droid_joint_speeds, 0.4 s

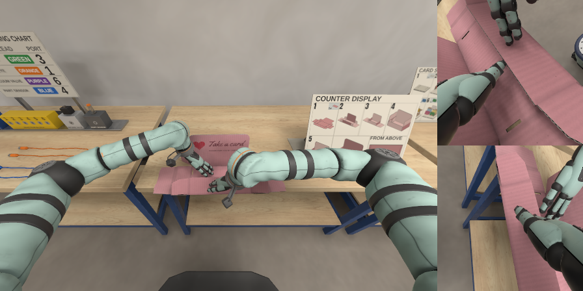R joints 75 42 -71 123 91 -96 84, 360 -32 910, -24 -20 -95, 72 62 -31, 24, tips 46 87 63, 22 121 82, 6 127 88. L joints 68 43 -60 93 105 -93 6, 484 109 887, -3 38 -93, -15 91 38, 24, tips 46 -87 63, 23 -120 82, -3 -127 87. Torso joints 245. Base. Head 0 37. Camera 136 -2 1375, 72 0 -69, 0 -100 0

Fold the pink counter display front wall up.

[0.10, 0.09, 0.04, 0.18, 0.21, -0.04, -0.13, 0.64, 0.000, 0.000, 0.000, 0.000, 0.000, 0.000, -0.009, 0.003, -0.009, 0.00, 0.01, 0.00, 0.04, 0.00, 0.00, 0.03, 0.89, 0.000, 0.000, 0.000, 0.000, 0.000, -0.003, 0.012, -0.002, -0.001, 0.000, 0.001, 0.000, 0.000, 0.00, 0.00]
